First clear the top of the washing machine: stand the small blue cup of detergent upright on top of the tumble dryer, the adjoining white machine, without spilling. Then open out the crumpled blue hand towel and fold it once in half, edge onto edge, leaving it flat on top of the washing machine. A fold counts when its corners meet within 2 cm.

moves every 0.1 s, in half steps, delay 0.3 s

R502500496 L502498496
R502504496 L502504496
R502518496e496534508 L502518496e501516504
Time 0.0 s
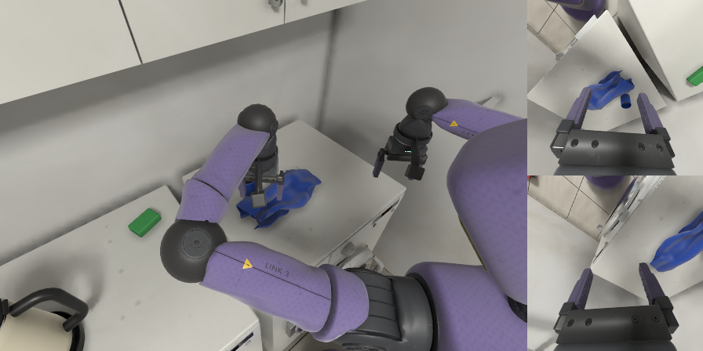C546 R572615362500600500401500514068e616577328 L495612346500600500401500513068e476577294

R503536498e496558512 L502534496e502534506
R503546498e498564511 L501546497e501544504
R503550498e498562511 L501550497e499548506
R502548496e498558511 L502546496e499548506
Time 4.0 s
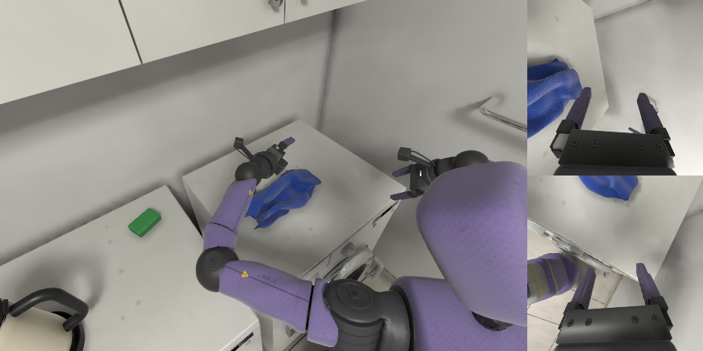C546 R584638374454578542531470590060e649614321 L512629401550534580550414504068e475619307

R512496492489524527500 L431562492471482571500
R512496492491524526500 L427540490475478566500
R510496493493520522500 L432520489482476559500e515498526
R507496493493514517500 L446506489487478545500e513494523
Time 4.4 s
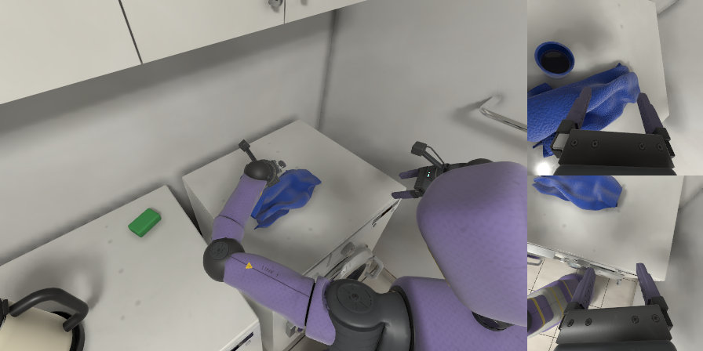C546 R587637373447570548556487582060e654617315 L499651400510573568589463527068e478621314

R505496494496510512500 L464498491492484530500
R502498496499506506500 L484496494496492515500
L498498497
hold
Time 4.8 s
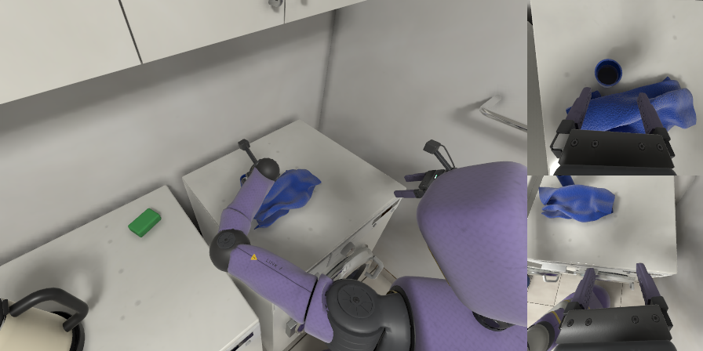C546 R588636372444565551567499575060e657619313 L487654399476577559590496543068e480620317

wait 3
R504498495 L504496495
hold
L504496495
hold
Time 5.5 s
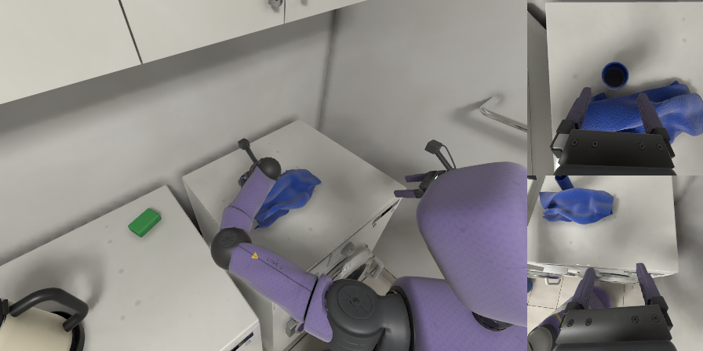C546 R588636372444564552568500573060e657619313 L485654399471577557590500544068e480620318

hold
L498512504
L493528515
R502500496 L488546525
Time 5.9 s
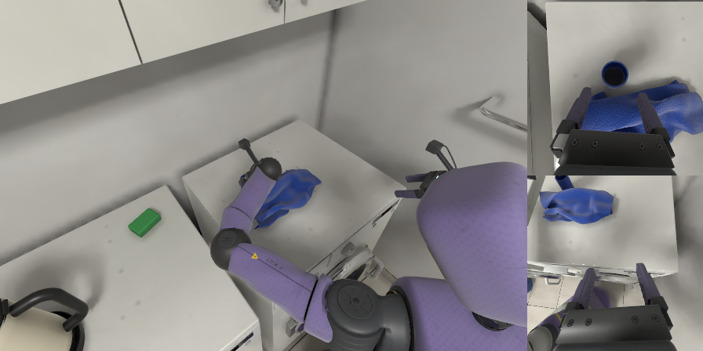C546 R588636372444564552568500573060e657619312 L486653398471577557590500544068e480620317

L484558533
L484556533
L487546526
L491530516
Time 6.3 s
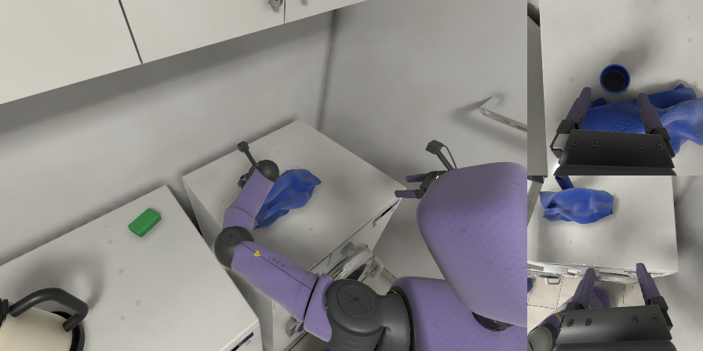C546 R588636372444564552568499573060e657619312 L484660402472577557590500544068e482622320

L496516508
L501506502
hold
hold
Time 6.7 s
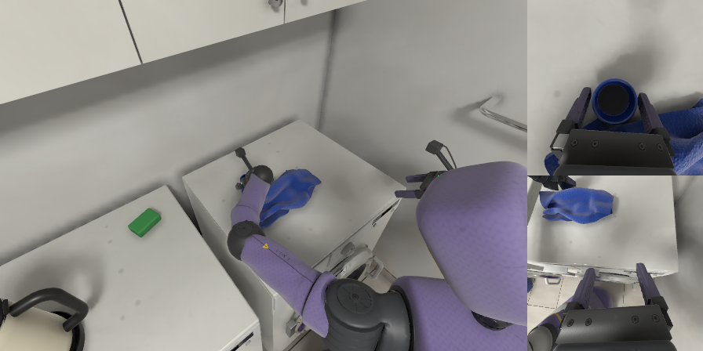C546 R588636372444564552568499573060e657619312 L481671409472577557590500544068e488626326

L501498497501500502479
hold
L502496496
hold
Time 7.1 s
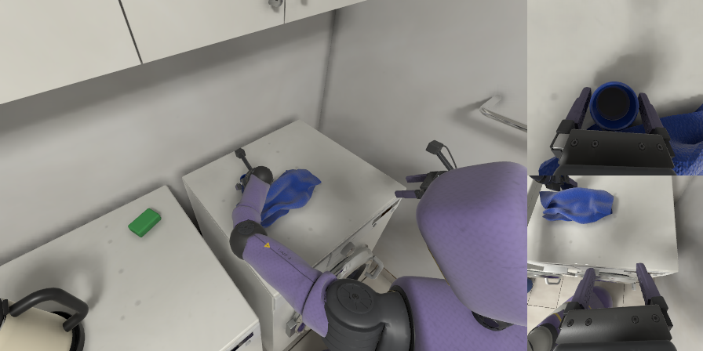C546 R589636372444564552568499573060e657619312 L481672409472577558590500544068e488627326

hold
hold
L502498496500500500495
hold
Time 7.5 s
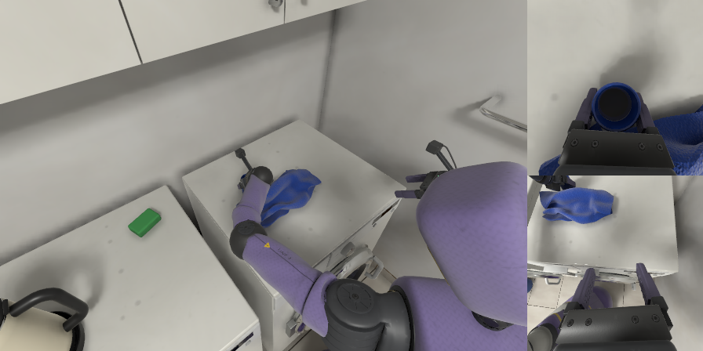C546 R588636372444564552568500574060e657619312 L480672410471576558590500544051e488627326

hold
L502488492
L499476488500498500500
L497462485
L495450479500498500500
L489442466500494500500
L481440455500492500500
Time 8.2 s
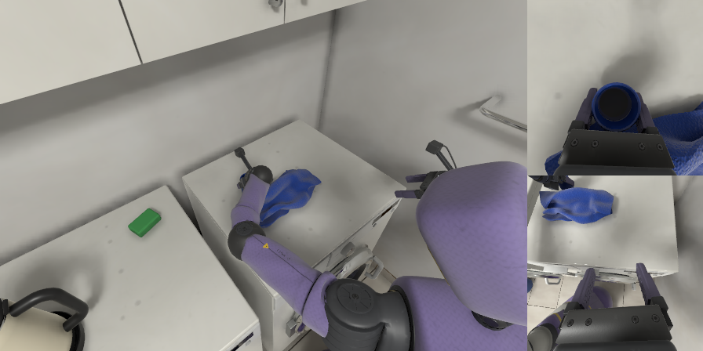C546 R588636372444564552568500574060e657619312 L480669409471576557589500545051e487626325

L474450441500490500500
L463462426500486500500
L457474413500484500500
L453484404499482498500
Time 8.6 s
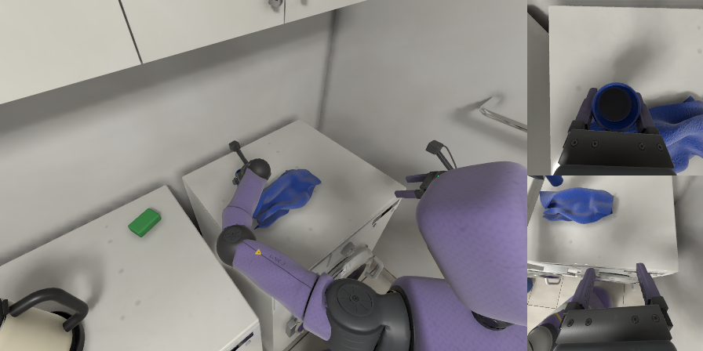C546 R588636372444564552568500574060e657619312 L477658402469576557588500548051e481621319

L451488400499482498500
L452492399498482501500
L454498398498482501500
L457504399499482498500
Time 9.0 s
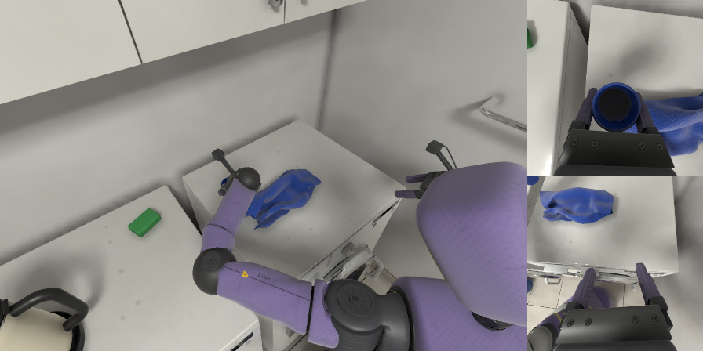C546 R588636372444564552568500574060e657619312 L467652384463576553581500558051e473617303

L458512397499482498500e504486417
L460518396500482500500e511488424
L463522397498482501500e517486425
L464526398497482499500e521490435
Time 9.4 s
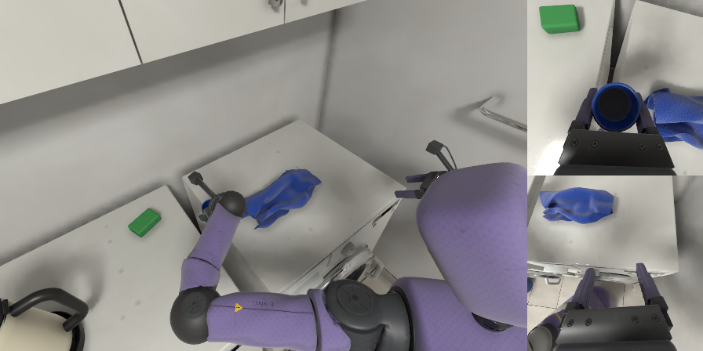C546 R588636372444564552568500574060e657619312 L455652359455576547572500570051e471611278

L465530407499484498500e522492441
L469532417500486500500e522494451
L476534429500488500500e517502464
L479538442500490500500
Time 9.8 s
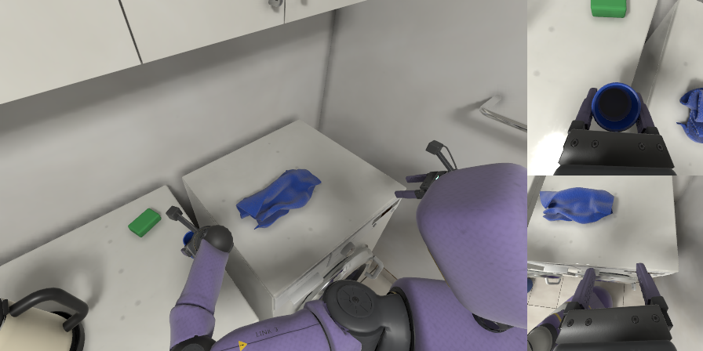C546 R588636372444564552568500574060e657619312 L448656340450576541563500578051e474609265

L484536455500492500500
L490530468
L492520478498498501500
L495512486498498501500
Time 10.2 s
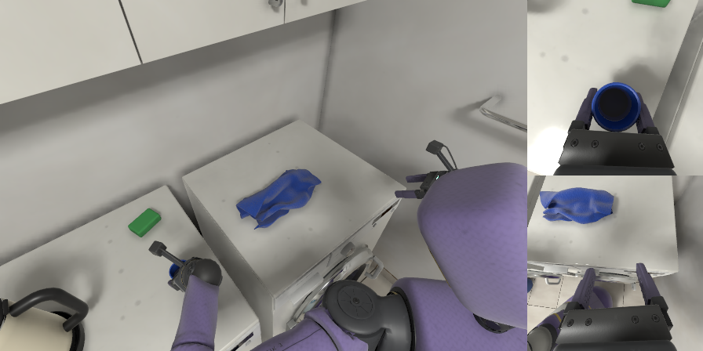C546 R588636372444564552568499574060e657619312 L441666323446576536555499583051e479610255

L500506493
hold
hold
hold
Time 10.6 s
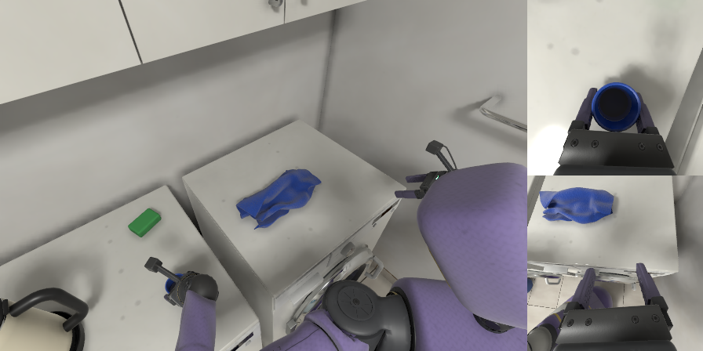C546 R588636372444564552568500574060e657619312 L439670320445576534554500584051e479611254

hold
hold
L502496499
hold
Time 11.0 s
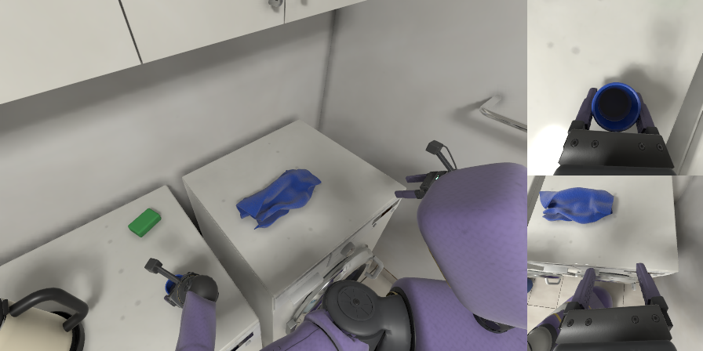C546 R588636372444564552568500573060e657619312 L439670320445576534554500584051e479611254

hold
L501498497
hold
L501500497
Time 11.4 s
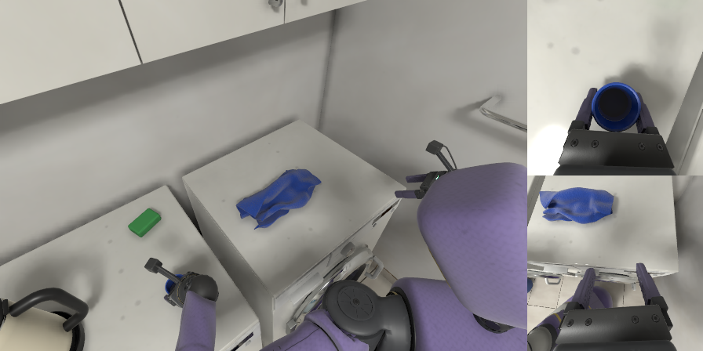C546 R588636372444564552568500573060e657619312 L439670320445576534554500584051e479611254

L502504499
L502506499
L501508497
L502508496
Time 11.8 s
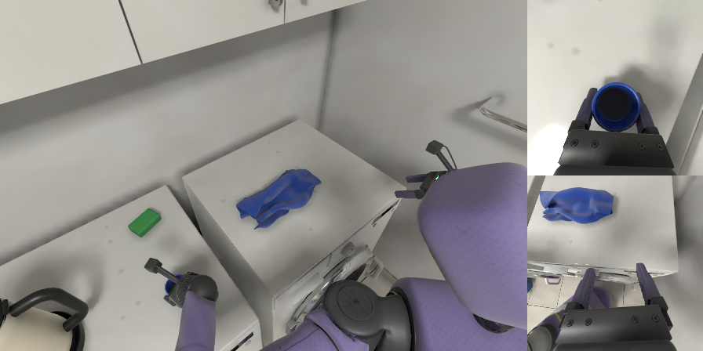C546 R588636372444564552568500573060e657619312 L439671320445576534554500584051e479611254

L502498499
L501498497
hold
hold
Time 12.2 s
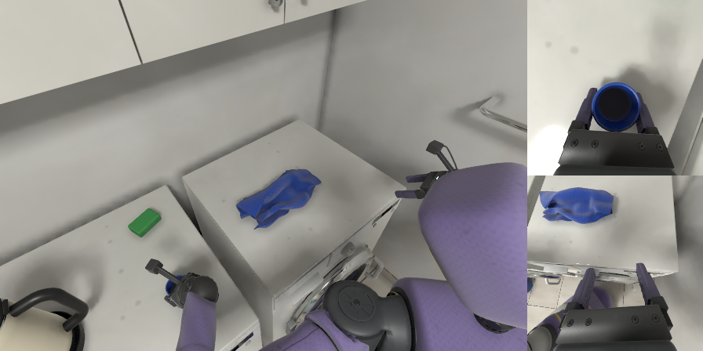C546 R589636372444564552568500573060e657619312 L439672320445576535554500584051e479611254

hold
hold
L502498499500500500517
hold
hold
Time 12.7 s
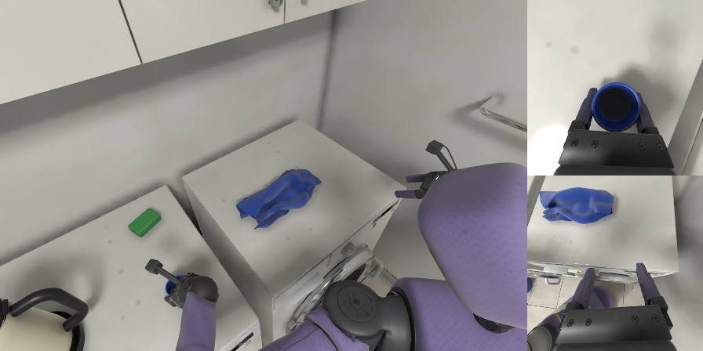C546 R588636372444564552568499574060e657619312 L439672320445576534554500584051e479611254

hold
L503496498
L508486494
L515472490
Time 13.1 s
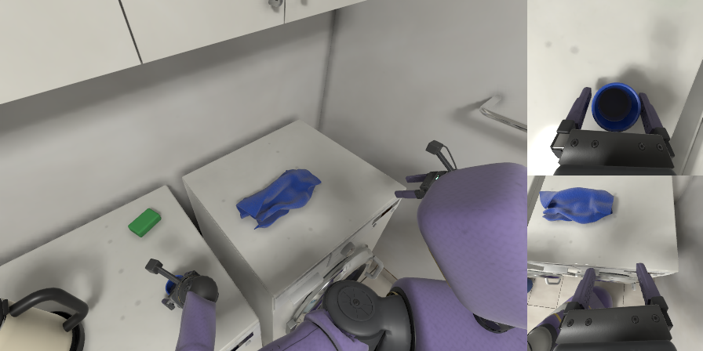C546 R588636372444564552568500573060e657619312 L439672320445576534554501584068e479611254

L524454486
L530442487500504500493
L533442502502518499500
L534448521502532499488
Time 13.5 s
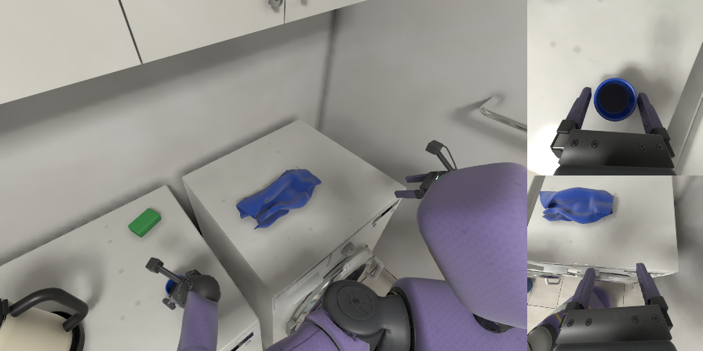C546 R588636372444564552568499573060e657619312 L441667318445576534554500584068e480610253

L533458541500548500500
L533466555500558500495
L533468562502562499500
L534468564502564499494e483492529
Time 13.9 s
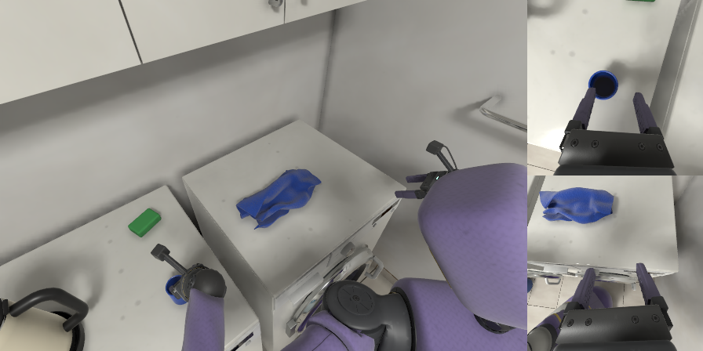C546 R589636372444564552568499573060e657619312 L448655321453577544568500574056e485602248

L535468561500566500500e475520527
L536470560503566501495e469536529
L541482559504566499500e465548537
L545498554504564499494
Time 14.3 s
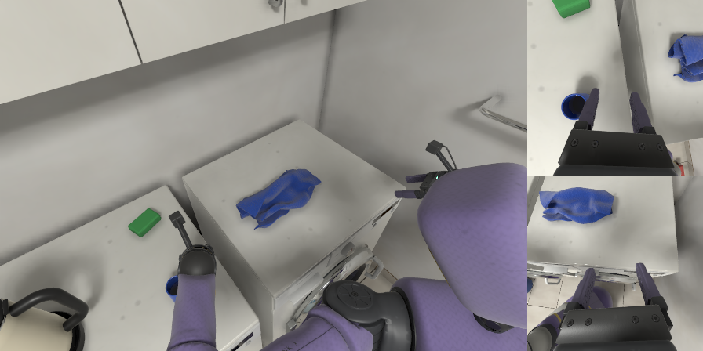C546 R588636372444564552568500573060e657619312 L456648336482577561596500528045e482598255

L550518551506564498500
L555534547508564497495
L557542543508564497500
L557544541506562498497
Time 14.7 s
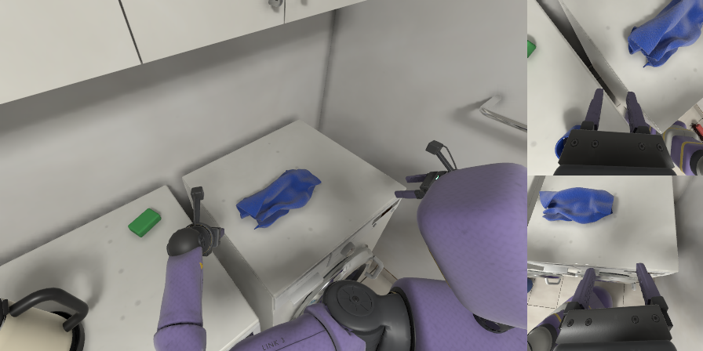C546 R588636372444564552568499573060e657619312 L465647347510576564599499485034e476606261

L553544539506560498500
L547540533506554498500
L536528524504540499500
L524516513504524499500
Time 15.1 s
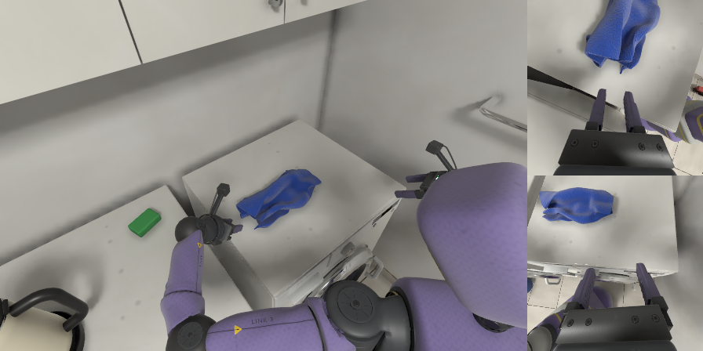C546 R588636372444564552568499573060e657619312 L477657358542572555580498440026e471614275

L512506504503512501500
hold
L501498497
hold
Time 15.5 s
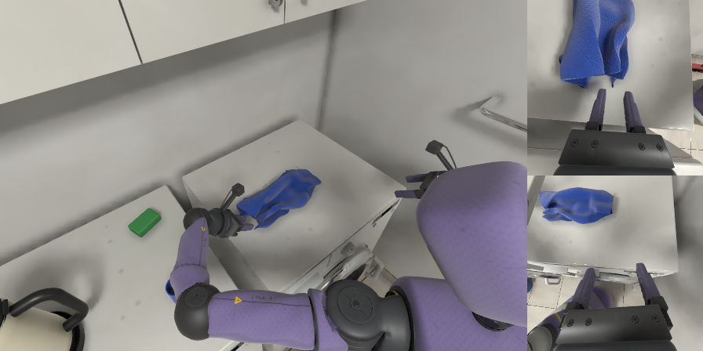C546 R588636372444564552568499573060e657619312 L484663363557570543561500421026e470617289

L502500499
L508510504
L514520510
L520530515
L525538519
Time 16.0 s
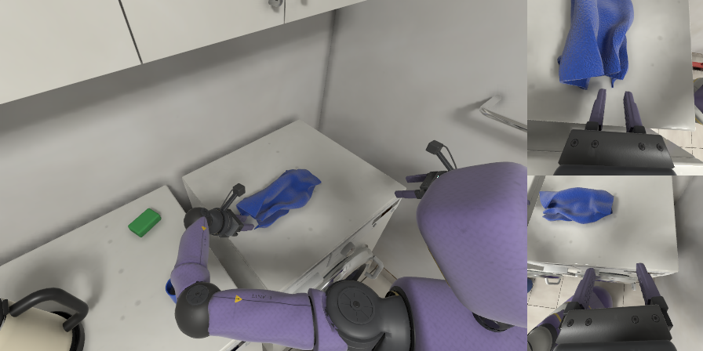C546 R588636372444564552568499573060e657619312 L484664363556570543561500421026e470617289

L522536519
L519530514
L515520507
L509510503
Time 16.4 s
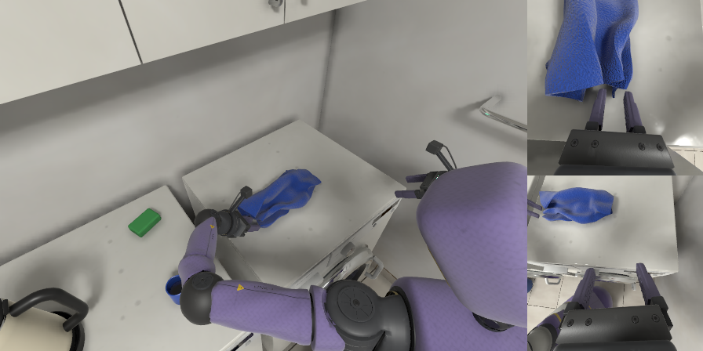C546 R588636372444564552568500573060e657619312 L489671367557570543561500420026e471618294

hold
hold
hold
L502498499
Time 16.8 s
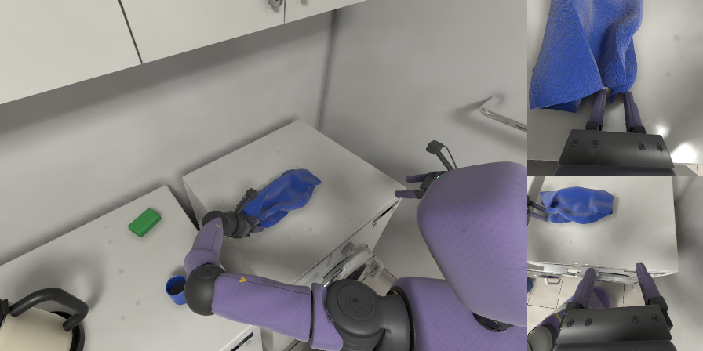C546 R588636372444564552568499573060e657619312 L491675369556570543561500421026e472619298

hold
L503500498
L502500496500500500490
L501502497500500500490
L501502497500500500490
L503502498500500500492
L503504498500500500492
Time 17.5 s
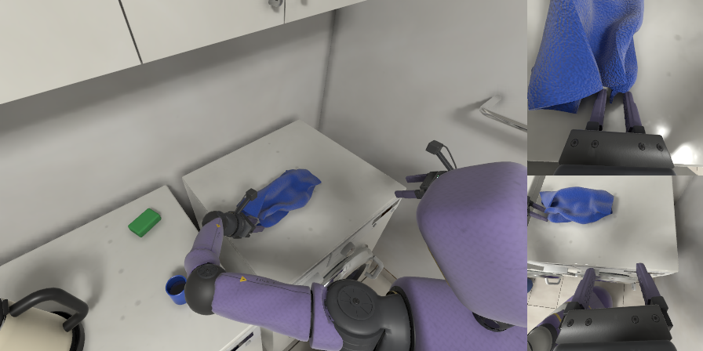C546 R588636372444564552568500573060e657619312 L491676369556570543561500421018e472619298

hold
L505502497
hold
hold
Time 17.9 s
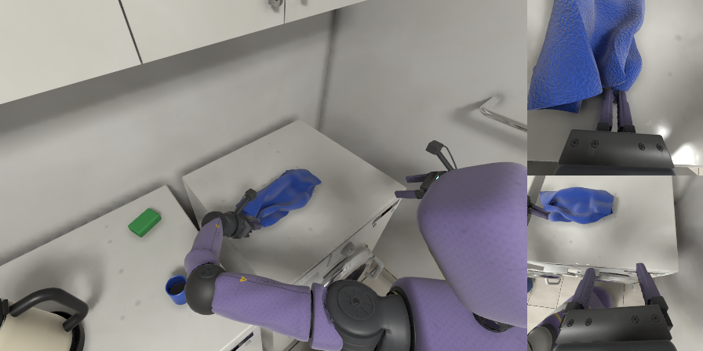C546 R589636372444564552568499574060e657619312 L491676370557570544561500421006e472619298

L503504498
hold
hold
L503502498
hold
